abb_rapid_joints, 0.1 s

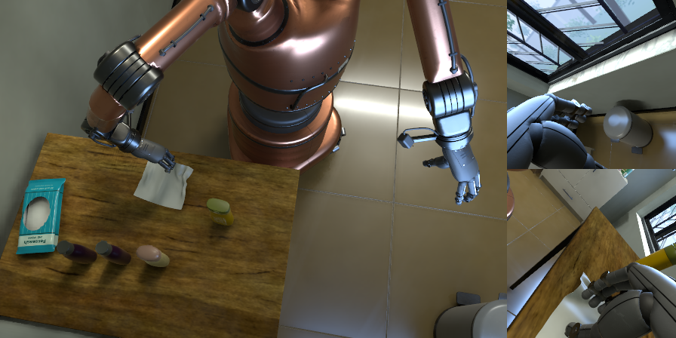R joints 65 59 -38 99 -106 -70 -4, 104 -500 34, 5 3 -100, 82 57 6, 30, tips 13 18 105, 18 60 105, 3 61 105, -10 61 102. L joints -48 62 -39 79 -4 21 32, 607 -62 292, 0 0 -100, -100 0 0, 81, tips 13 10 103, 18 -89 104, 3 -89 105, -11 -90 102. Torso joints 194. Camera 628 -536 1131, -30 19 -93, 58 81 -2
T_ROB_R: MoveAbsJ [64.6,59.0,-38.4,98.8,-105.7,-69.6,-4.4], vmax, fine, tool0;
T_ROB_R: g_MoveTo 29.9;
T_ROB_R: Set_thumb [12.5,18.0,104.6];
T_ROB_R: Set_index [17.8,60.3,105.4];
T_ROB_R: Set_middle [3.4,60.6,105.3];
T_ROB_R: Set_ring [-10.3,61.1,102.1];
T_ROB_L: MoveAbsJ [-48.3,62.4,-38.6,79.3,-3.6,20.8,31.6], vmax, fine, tool0;
T_ROB_L: g_MoveTo 80.6;
T_ROB_L: Set_thumb [12.6,10.3,103.3];
T_ROB_L: Set_index [17.8,-89.0,104.3];
T_ROB_L: Set_middle [3.4,-89.5,105.3];
T_ROB_L: Set_ring [-10.6,-90.1,102.1];
Set_torso [193.6];

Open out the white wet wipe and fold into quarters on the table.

T_ROB_R: MoveAbsJ [63.8,60.4,-38.1,98.8,-105.0,-67.5,-5.1], vmax, fine, tool0;
T_ROB_R: Set_thumb [12.5,18.3,104.6];
T_ROB_R: Set_middle [3.4,60.4,105.2];
